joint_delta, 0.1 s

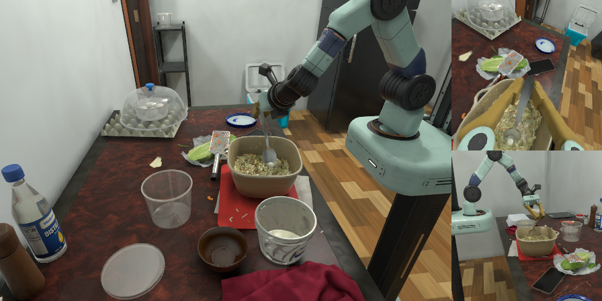R joints -4 25 120 -73 53 -40, 364 -148 962, 21 -75 -63, -97 -23 -5, 12. Torso joints 708. Camera 534 583 1281, -8 -85 -51, -100 10 -1

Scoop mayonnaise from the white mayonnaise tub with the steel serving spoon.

R421537503481596585488
